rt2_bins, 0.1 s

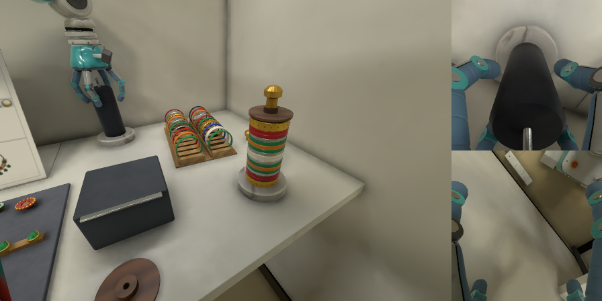R 335 -275 974, 0 0 -100, 30 95 0, 126, tips 0 -73 123, 72 0 123, 0 72 123, -72 0 123. L 368 612 932, 0 0 -100, -69 -72 0, 68, tips 0 41 123, 40 0 122, 0 -40 123, -42 0 123. Base. Head 34 31. Camera 151 51 1064, 70 48 -52, 56 -83 0

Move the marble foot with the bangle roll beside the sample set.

0 128 128 128 128 128 128 0 128 128 128 128 128 128 128 128 128 128 128 128 128 129 127 128 128 130 112 128 128 128 128 128 128 128 128 128 128 128 128 128 128 128 128 128
